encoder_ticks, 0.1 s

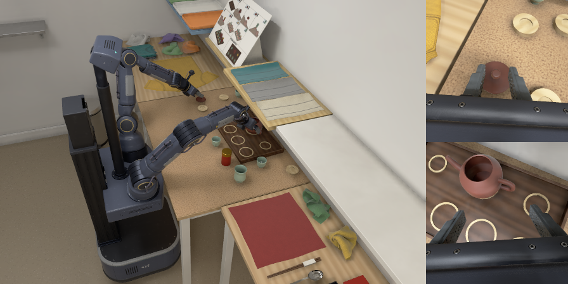R joints -1 34 22 75 -27 45 -7, 641 -84 909, 52 32 -79, 52 -85 0, 100. L joints -11 9 -28 114 -69 9 56, 523 375 849, 72 19 -66, 26 -97 0, 36. Torso joints 314. Base. Camera -40 -1308 1993, 28 70 -65, 94 -34 3
2039,2431,2298,2903,1741,2555,1973,100,1920,2146,1728,3348,1266,2148,2682,36,314,0,0,2048

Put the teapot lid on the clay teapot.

2049,2353,2268,2995,1737,2516,2040,96,1914,2163,1712,3344,1241,2134,2712,32,314,0,0,2048
